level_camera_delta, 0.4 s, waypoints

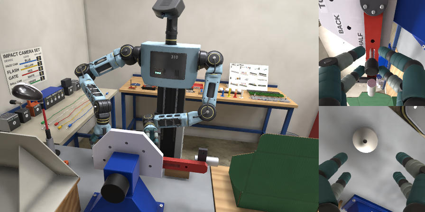R -269 627 892, -4 99 -13, 90 10 43, 75, tips 19 -46 131, 19 45 131, -19 45 131, -19 -45 131. L -11 511 753, 11 0 -99, 0 100 0, 19, tips 19 17 131, 19 -18 131, -19 -18 131, -19 18 131. Base. Camera 1513, 2 39 92, 100 -4 0

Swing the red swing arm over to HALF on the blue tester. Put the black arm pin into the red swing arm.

R471527512514517494501t500499500i500500500m500500500 L500500500500500500501t500500500i500501500m500514495r500486495 B500500500
